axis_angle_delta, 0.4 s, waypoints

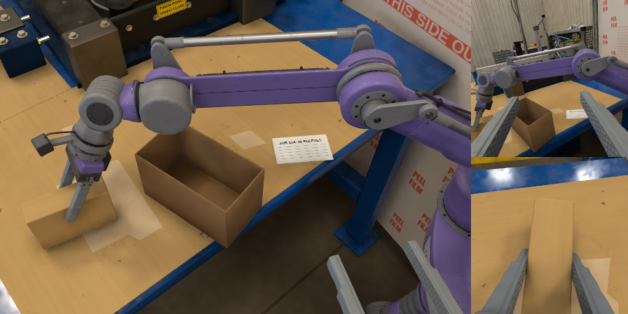R 792 -52 83, 42 26 -87, 52 -85 0, 50. L 309 162 356, 31 -95 -7, -95 -31 -6, 80. Camera 442 404 817, 5 -63 -78, -100 -8 0

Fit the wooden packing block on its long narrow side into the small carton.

right position: -6.2 1.5 9.6; rotation: -0.01 -0.01 1.00 24.5; gripper: 4.0
left position: 0.0 0.0 0.0
